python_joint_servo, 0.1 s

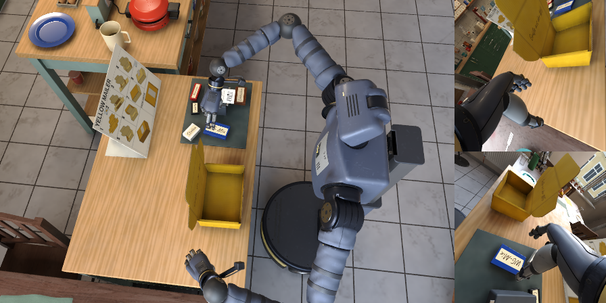R joints 104 55 -116 94 129 -49 -57, 532 -215 1001, 0 1 -100, 22 98 2, 91, tips 15 -7 125, 24 99 126, 6 100 125, -10 40 66, -21 39 59. L joints 18 66 -4 101 90 -78 -34, 483 394 1002, 0 0 -100, -67 74 0, 80, tips 15 1 125, 21 -94 125, 4 -94 126, -13 -95 122, -27 -96 107. Torso joints 730. Base. Camera 353 550 2304, 8 -42 -90, -99 -12 -3
right.servo_j([1.817, 0.959, -2.028, 1.642, 2.258, -0.863, -0.991])
right.gripper.move(0.091)
right.move_thumb(0.015, -0.007, 0.125)
right.move_index(0.024, 0.099, 0.126)
right.move_middle(0.006, 0.100, 0.125)
right.move_ring(-0.010, 0.040, 0.066)
right.move_little(-0.021, 0.039, 0.059)
left.servo_j([0.313, 1.145, -0.069, 1.758, 1.571, -1.359, -0.602])
left.gripper.move(0.080)
left.move_thumb(0.015, 0.001, 0.125)
left.move_index(0.021, -0.094, 0.125)
left.move_middle(0.004, -0.094, 0.126)
left.move_ring(-0.013, -0.095, 0.122)
left.move_little(-0.027, -0.096, 0.107)
torso.move(0.730)
base.move(0.000, 0.000, 0.000)

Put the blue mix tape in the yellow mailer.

right.servo_j([1.807, 0.960, -2.027, 1.642, 2.256, -0.857, -0.996])
left.move_index(0.021, -0.093, 0.125)
